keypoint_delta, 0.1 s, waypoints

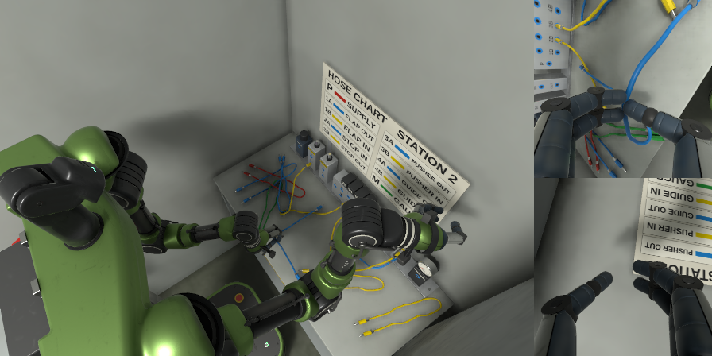R 317 709 307, 69 57 45, -65 21 73, 24, tips 0 -21 145, 12 20 147, -12 20 147. L -80 1166 455, 53 78 35, -55 62 -56, 0, tips 0 9 129, 12 -5 131, -12 -6 131. Base. Camera 1277, -8 85 52, 100 10 0

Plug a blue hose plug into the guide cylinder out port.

R500499500497502502503500496t500501500i500500500m500500500 L489537531481514487483518489t500494496i500504498m500504497 B500500500
